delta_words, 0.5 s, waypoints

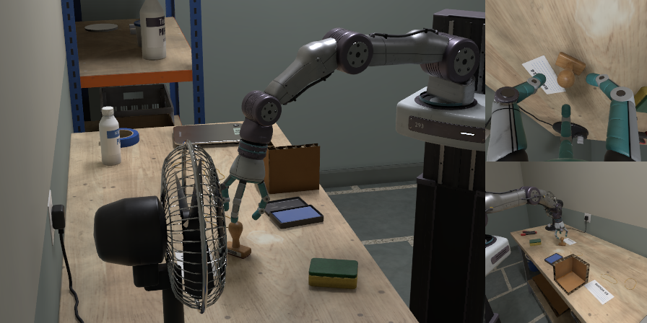R -20 702 1564, -22 97 -12, 72 8 -69, 62, tips 0 -38 123, 33 19 123, -33 19 123. Camera 1697, -1 35 94, 100 2 0

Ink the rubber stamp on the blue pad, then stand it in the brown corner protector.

R left 8 down 31 near 3 tipaway 0 open 1t500500500i500500500m500500500
